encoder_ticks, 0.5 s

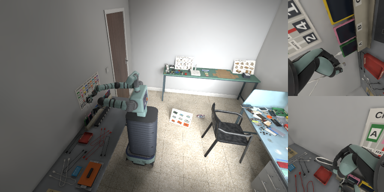R joints 97 10 -52 61 87 -66 95, 545 232 1177, -20 69 -70, 98 18 -10, 0, tips 14 34 90, 16 45 91, 5 38 54. L joints 104 30 -116 91 93 -123 107, 552 207 985, 2 91 -42, -100 2 2, 2, tips 13 -30 104, 17 -46 105, 4 -45 105. Torso joints 276. Base. Camera -354 1381 2147, 18 -81 -55, -98 -21 -1
3155,2166,1455,2740,3042,1292,3128,0,14,34,90,16,45,91,5,38,54,3227,2391,727,3085,3107,647,3264,2,13,-30,104,17,-46,105,4,-45,105,276,0,0,2048

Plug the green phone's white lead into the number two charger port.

3000,2331,1437,2948,3024,1326,3106,0,15,39,89,17,42,90,5,38,54,3154,2175,760,2844,3119,648,3203,0,16,-53,94,16,-31,98,4,-37,101,275,0,0,2048
